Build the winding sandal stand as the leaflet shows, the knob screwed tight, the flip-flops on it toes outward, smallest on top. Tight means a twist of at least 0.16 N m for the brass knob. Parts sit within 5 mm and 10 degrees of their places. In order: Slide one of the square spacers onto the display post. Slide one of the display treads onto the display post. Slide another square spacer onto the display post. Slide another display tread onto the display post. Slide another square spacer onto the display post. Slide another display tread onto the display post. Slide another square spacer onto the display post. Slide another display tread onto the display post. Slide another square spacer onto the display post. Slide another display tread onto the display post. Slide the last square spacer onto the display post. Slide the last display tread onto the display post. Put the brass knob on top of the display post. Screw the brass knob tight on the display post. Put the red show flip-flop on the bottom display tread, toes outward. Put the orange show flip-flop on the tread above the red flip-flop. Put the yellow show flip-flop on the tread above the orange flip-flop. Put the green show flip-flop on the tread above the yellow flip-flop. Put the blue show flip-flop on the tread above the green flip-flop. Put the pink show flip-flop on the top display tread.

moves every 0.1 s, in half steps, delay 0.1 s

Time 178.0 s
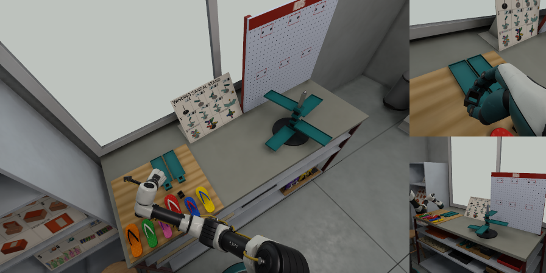C552 R408726365459589519541500591023t516526624i524565625m506564625r490542556l478542551e485708294

B492475423
B492475421
B492475423
B492475423
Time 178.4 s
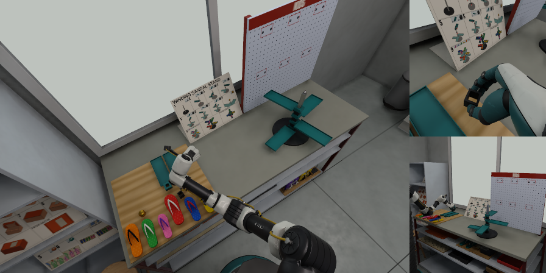C552 R453726397464589528561500579023t516526624i524565625m506564625r490542556l478542551e511708310

B493476426
B493478432
B494480437
B495483445
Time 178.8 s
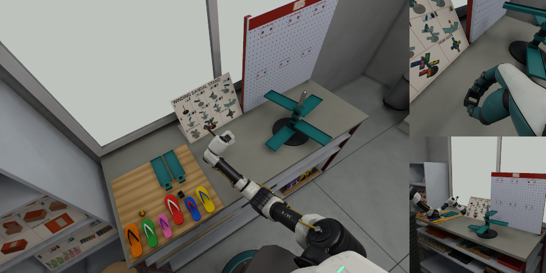C552 R501726418471589535578500563023t516526624i524565625m506564625r490542556l478542551e538708320

B495485453
B496487462
B498491472
B499494482
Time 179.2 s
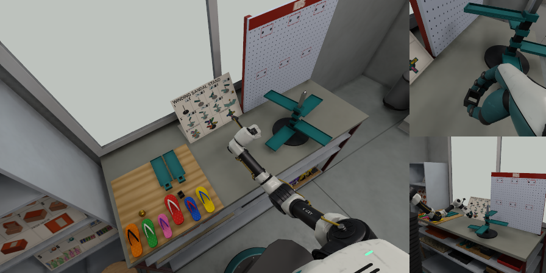C552 R537726425477589539586500550023t516526624i524565625m506564625r490542556l478542551e560708323

hold
Rt500516496r499501500
hold
hold
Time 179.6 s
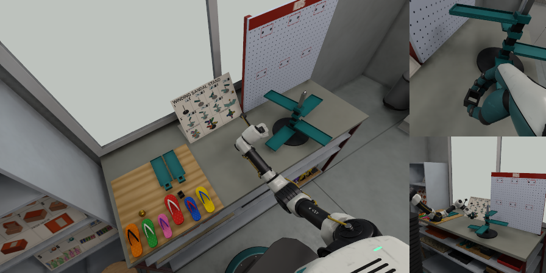C552 R542726426478589540588500548023t515526624i524565625m506564625r490542556l478542551e561708323

hold
R503474497
R505448497
R516422500500498500500
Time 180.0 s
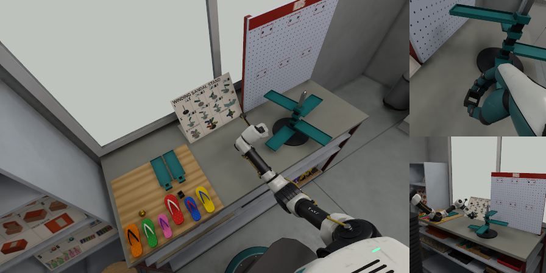C552 R542725426478589540587500548023t515526624i524564625m506564625r490543556l478542551e561707323

R532408505500496500500
R554400512500494500500
R574398518500494500500
R583406524500492500500
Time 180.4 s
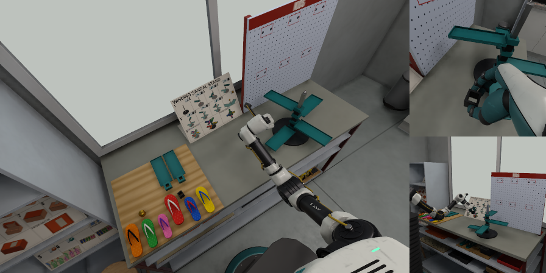C552 R549707427477589539586500551023t515526624i524564625m506564625r490543556l478542551e566703329

R586410526500492500500
R586412526500492500500
R585410524502492500500
R582414520502492500500
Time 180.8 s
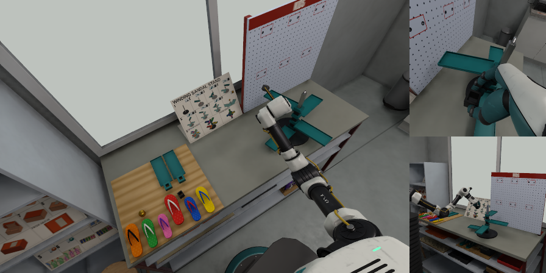C552 R567688433474589538583500555023t515526624i524564625m506564625r490543556l478542551e580693339

R582416520500490502500
R589422521500490502500
R593428522502492500500
R593444522502492500500
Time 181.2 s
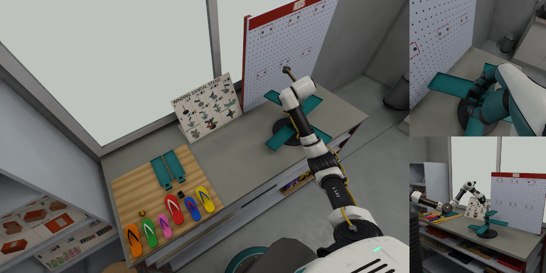C552 R585671439471589536579501561023t515526624i524564625m506564625r490543556l478542551e594680344

R587464522502492500500t502517495
R562492513502494500500
R534512505
R512512499500498500500
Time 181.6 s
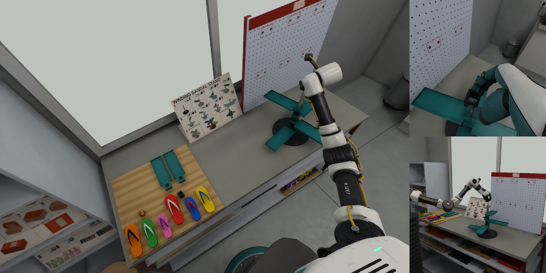C552 R603665444469589535575500566023t515526624i524564625m506564625r490543556l478542551e606671344

R503502497
hold
hold
hold
hold
